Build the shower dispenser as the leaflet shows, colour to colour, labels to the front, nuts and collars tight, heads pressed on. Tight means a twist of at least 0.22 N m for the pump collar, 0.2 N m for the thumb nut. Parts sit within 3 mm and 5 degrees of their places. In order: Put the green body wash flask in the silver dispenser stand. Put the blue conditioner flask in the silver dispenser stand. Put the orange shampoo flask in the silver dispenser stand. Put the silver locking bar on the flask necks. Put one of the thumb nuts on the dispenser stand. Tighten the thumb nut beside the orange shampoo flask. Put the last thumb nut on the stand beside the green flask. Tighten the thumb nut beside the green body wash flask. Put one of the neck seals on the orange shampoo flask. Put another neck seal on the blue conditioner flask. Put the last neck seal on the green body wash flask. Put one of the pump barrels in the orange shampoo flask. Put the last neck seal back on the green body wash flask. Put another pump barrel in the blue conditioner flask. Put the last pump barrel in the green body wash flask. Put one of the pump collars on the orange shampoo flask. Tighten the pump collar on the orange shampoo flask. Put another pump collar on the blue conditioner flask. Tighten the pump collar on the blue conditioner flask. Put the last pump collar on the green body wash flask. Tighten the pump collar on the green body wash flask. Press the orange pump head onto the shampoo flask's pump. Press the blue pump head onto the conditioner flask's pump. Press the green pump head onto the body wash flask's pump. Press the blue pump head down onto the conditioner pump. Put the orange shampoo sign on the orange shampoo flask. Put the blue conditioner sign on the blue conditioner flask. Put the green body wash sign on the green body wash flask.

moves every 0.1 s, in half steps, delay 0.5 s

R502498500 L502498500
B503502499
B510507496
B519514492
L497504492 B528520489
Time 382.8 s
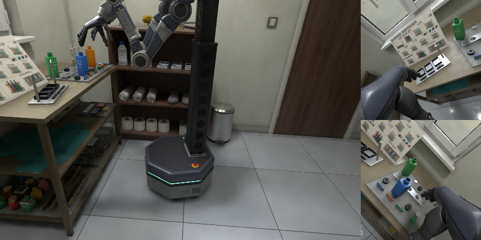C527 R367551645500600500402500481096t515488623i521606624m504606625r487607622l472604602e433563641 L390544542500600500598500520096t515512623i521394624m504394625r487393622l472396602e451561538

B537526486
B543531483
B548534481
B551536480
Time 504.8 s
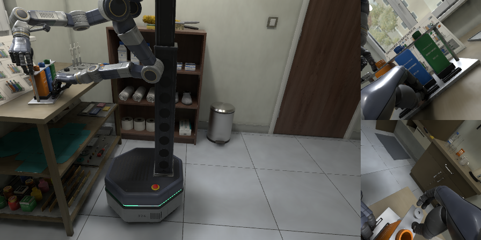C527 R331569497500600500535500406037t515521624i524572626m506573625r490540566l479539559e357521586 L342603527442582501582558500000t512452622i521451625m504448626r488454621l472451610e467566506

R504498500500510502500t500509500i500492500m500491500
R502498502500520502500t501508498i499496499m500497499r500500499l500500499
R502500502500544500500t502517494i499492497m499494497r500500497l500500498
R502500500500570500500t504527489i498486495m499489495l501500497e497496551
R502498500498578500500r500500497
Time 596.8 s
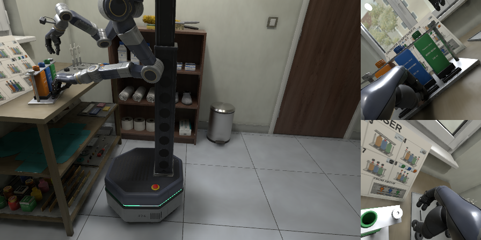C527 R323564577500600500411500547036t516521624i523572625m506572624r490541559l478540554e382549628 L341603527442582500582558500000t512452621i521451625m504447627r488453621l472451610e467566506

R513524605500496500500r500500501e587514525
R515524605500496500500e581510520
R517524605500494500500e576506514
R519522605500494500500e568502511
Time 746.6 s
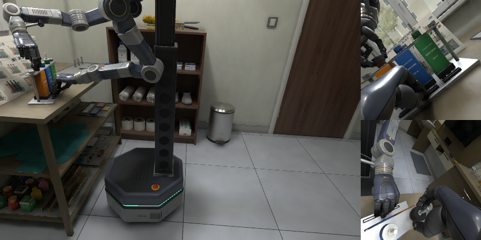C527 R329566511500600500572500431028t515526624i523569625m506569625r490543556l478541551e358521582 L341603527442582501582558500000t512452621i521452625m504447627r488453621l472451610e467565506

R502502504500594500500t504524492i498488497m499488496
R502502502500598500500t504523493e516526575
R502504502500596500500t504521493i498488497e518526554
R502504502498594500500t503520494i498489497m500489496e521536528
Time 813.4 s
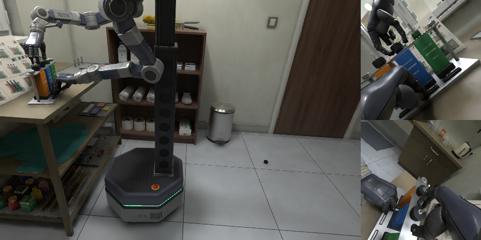C527 R326567528500600500522500402047t515515624i524577625m506578625r490541565l479540558e360523613 L341603527442582500582558500000t511452621i521453625m504447627r488453621l472451610e467566506

hold
hold
hold
hold
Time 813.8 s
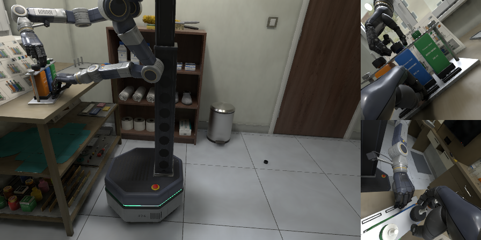C527 R326567528501600499580499440047t515515624i524577625m506578625r490540566l479539559e355515593 L341603527442582501582558500000t511452621i521453625m504447627r488453621l472451610e467566507

R502500498t500508500i500492500m500493500
R502500498500504500500t500503500i500499500m500499500
R502500500500512500500t501514498i499494499m500494499r500500498l500501499
R502500500500522500500t500504500i500495500m500495500r499500500l501500500
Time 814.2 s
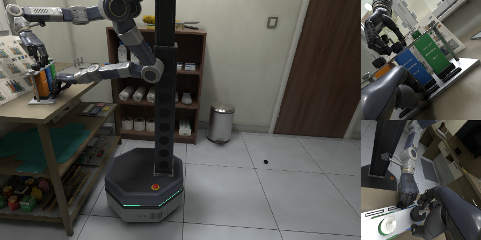C527 R326567528500600499582500443047t515515624i524577625m506578625r490540566l479539560e355515593 L341603527442582500582558500000t511452621i521453625m504447627r488453621l472451610e467566507

R502500500500552500500i500495500m500496500
R502500500500582500500t500496501i500502501m500496501r500500501l500500501e516524595
R500498502500596500500t501505499i500498499m500498499
R502498502500598500500t502519495i499491498m500492497r500501498l500500498e526510592
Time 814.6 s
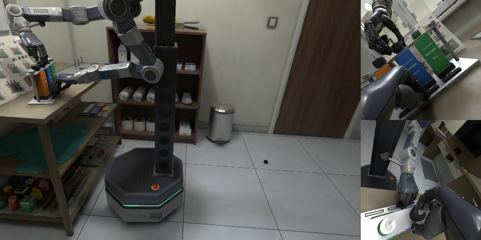C527 R326567528500600500581500441039t515520624i524574625m506574625r490540566l479539560e356515594 L341603527442582501582558500000t511452621i521453625m504447627r488453621l472451610e467566507

R502498498498592500500t503531489i498483495m500487494r500500497
R502498498498586500500t504532488i498482495m499485494l501501497
R504498498498582500500r500500497l501501497e510478539
R504498498500578500500t506530489m499486495r500500497e504480522
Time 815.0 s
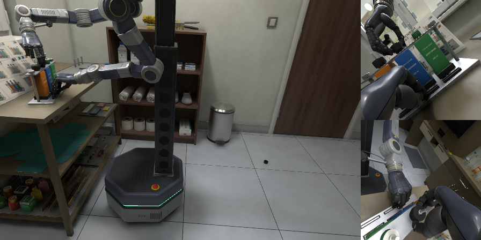C527 R326567528500600501546501411033t515522624i523571626m506569625r490540566l479539560e358520611 L341603527442582501582558500000t511452621i521453625m504447627r488453621l472451610e467565506

R504498498500576500500t506527491i498485496m500488496l500500498
R502500498500578500500t506524492i498486496m500489496r500500497l500500498
R502500498500580500500t506522494i498488497m500491497l500500498
R502500498500584500500t506519495i498489498m500492498r500501497l500501498
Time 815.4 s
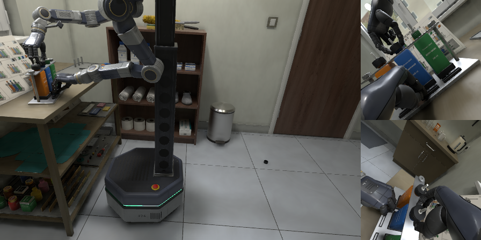C527 R326567528500600500479500402026t513527623i524569625m506567624r490540563l479540557e362518624 L341603527442582500582558500000t511452621i521453625m504447627r488453621l472451610e467565507

R502500498500592500500t506517496i498490498m500493498l500501498e479506436
R502502498502598500500t505516496i499491498m500494498r500501498l500501498
R500502498502600500500t505515496i499492498m500496498r500501498e480506404
R500502498502602500500t505515496i499493498l500501499
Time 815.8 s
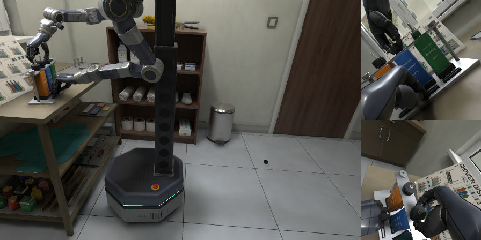C527 R326567528500600500429500430026t513526624i524569625m506567624r490540560l479540554e361516623 L341603527442582500582558500000t511452621i521453625m504447627r488453621l472451610e467565506

R500500498502602500500r500501499e493510394
R500500498502578500500t505518495i499493498m500496499r499502499
R500500498504538500500t506522494i499491498m500494498
Rt507523494i499490498m500493498
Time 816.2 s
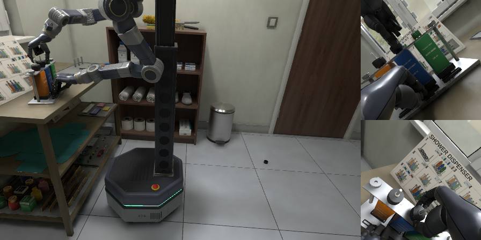C527 R326567528500600499400500492027t514525624i523568625m506566624r490541557l478541552e357518607 L341603527442582500582558500000t511452621i521453625m504447627r488453621l472451610e467565507

Rt507523493i499490497
hold
R498500498500498500500t503512498i499495499m500496499
R498500498500496500500t499500500i500500501m500500499
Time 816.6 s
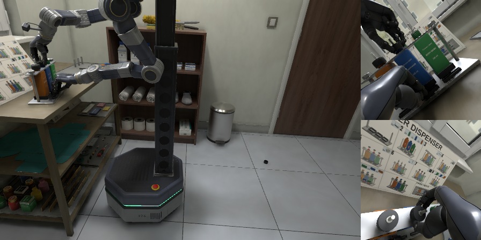C527 R326567528500600499414500551028t513525624i523568625m506566624r490543556l478542551e357520592 L342603527442582500582558500000t511452621i521453625m504447627r488453621l472451610e467566507

R498500498500472500500t500498500i500502500m500502500
R498500500502434500500t501498500i500503500m500503500e499490562
R500500502502410498500t501497499i500504499m500504500
R502502502502402498500t501494500i500508500m500508500r500499502l500499501e510488597
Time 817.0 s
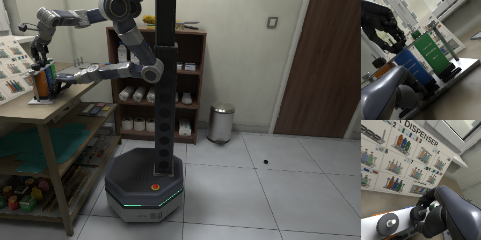C527 R326567528500600500415500553027t513525624i523568625m506566624r490543556l478542551e356519591 L342603527442582500582558500000t511452621i521453625m504447627r488453621l472451610e467566507

R504502502500400500500t501493500m500508500r501496503l501498505
R504500502500400500500t502496501m501506501r500499505l500499503e521490584
R502500502500404500500r500499504l501498505
R500498500500414500500r500500506l501499504e515480551
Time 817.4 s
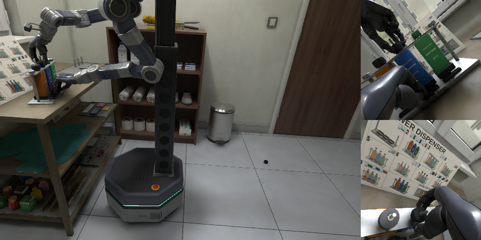C527 R325567528499600500402499521033t513521624i523571625m506569625r490543556l478542551e357518603 L341603527442582501582558500000t511452621i521453625m504447627r488453621l472451610e467566507

R500498500498422498500
R500500500500424498500r500500504
R500500502500426498500l500500502
R500498500498426498500l500500501
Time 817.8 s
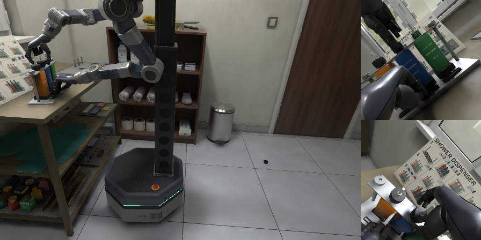C527 R326568528500600501414500449047t514515624i523578625m506577625r490541560l478540555e360516621 L341603527442582500582558500000t511452621i521453625m504447627r488453621l472451610e467566507

R502500500498420500500
R502500500500414500500e485514451
R502500498500408500500
R500498498500402500500
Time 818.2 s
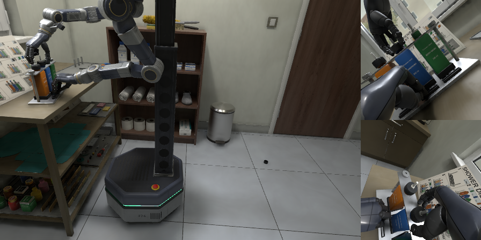C527 R326568528500600501458501409047t515515625i523578625m507578625r490540565l479539558e362515625 L341603527442582500582558500000t511452621i521453625m504447627r488453621l472451610e467565507

R502500498500400500500e475478396
R502498498500406500500
R502496500500438502500e490472425
hold
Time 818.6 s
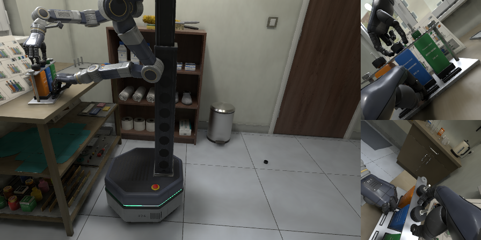C527 R326568528500600500519500402047t515515625i523578625m507578625r490540566l479539559e359519615 L341603527442582500582558500000t511452621i521453625m504447627r488453621l472451610e467565507

hold
R502502502502500500500
hold
hold
